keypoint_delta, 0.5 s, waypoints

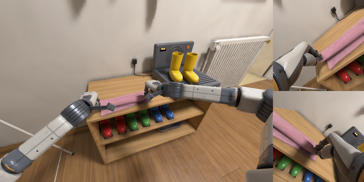R 61 375 482, -17 92 36, -41 -40 82, 0, tips 14 38 125, 24 49 125, 6 51 126, -10 43 56, -22 42 51. L -200 377 390, -8 92 39, 17 40 -90, 0, tips 15 -49 123, 24 -47 125, 6 -49 126, -10 -43 56, -22 -42 51. Head -19 36. Camera 429, 0 59 81, 100 0 0

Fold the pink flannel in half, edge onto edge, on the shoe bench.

R512522485485486531486480529t505533484i495484492m499484491r500499501l501499501 L510527472489473554490464549t503475486i494515493m499516490r500500500l500500500
